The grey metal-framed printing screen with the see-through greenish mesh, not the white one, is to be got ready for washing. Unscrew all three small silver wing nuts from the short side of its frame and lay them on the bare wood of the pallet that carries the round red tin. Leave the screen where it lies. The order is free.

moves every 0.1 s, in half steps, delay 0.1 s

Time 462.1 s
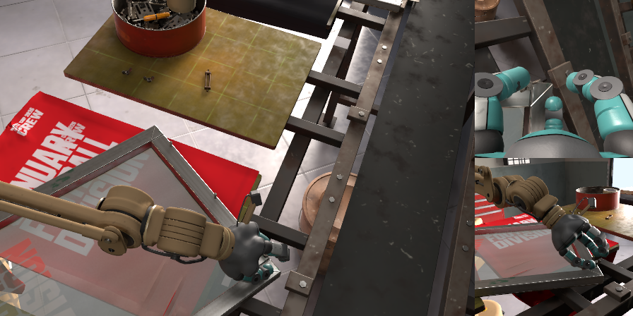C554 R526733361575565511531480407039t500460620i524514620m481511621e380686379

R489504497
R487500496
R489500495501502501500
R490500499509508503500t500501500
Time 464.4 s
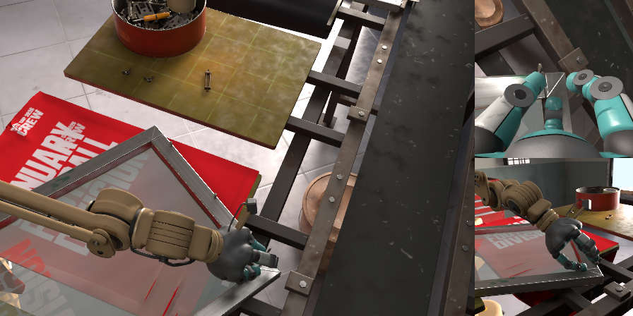C554 R521735361575566511516498401025t500481624i524514620m480511621e378679379

Rt500520486m497502501
Rt500507494m496502500
Rt500494502m494503500
R503502500t500488508
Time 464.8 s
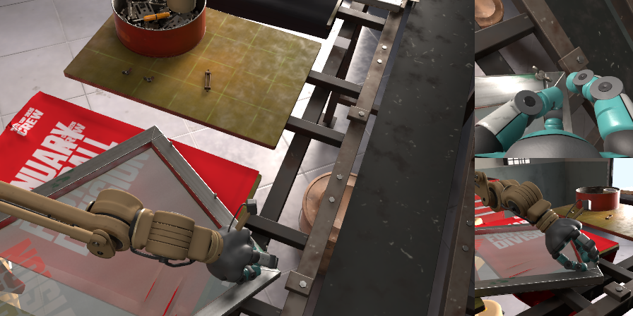C554 R521736360574566511516498401011t500500612i524514620m482510620e378679379

R503492500t500489507m492505501
R503484500499498499500m491505503
R504478501489490497500m493504504
R504474501480482498500t500498501m500500502
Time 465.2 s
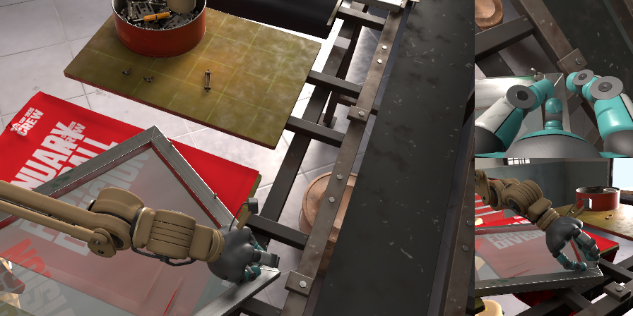C554 R522733360575566511517497402024t500488619i524514620m476514621e377678379

R504482501483486498500m504497500
Rm506496498
Rm505497498
hold
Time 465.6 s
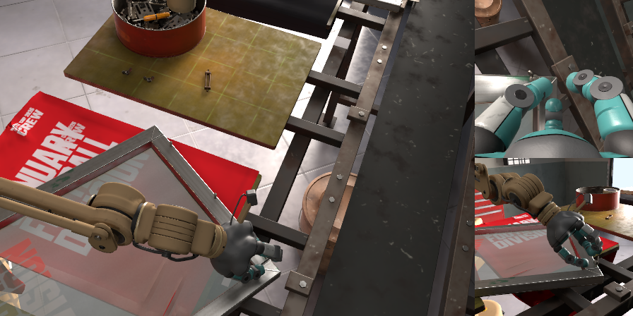C554 R523731361575566511525488404023t500487620i524514620m478513622e378678379

Rt500494501
Rt500489501
Rt500489501
Rt500489500
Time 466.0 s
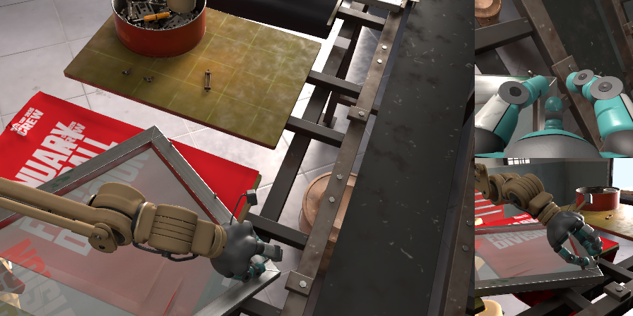C554 R523731361575566511524488404027t500479620i524514620m480512621e377678379

Rt500489498
Rt500487499
Rt500487500
hold
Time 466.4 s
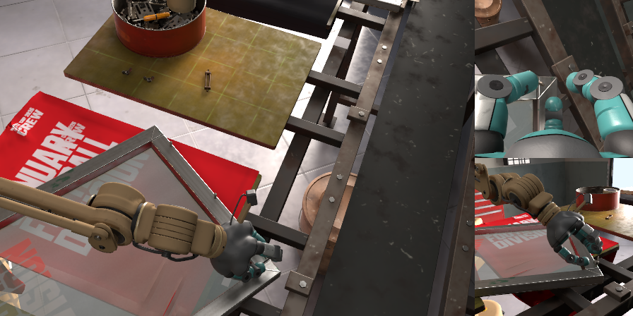C554 R523731361575566511524488404036t500465620i524514620m480511621e377678379

Rt500495500
hold
hold
hold
R517498494493494493500
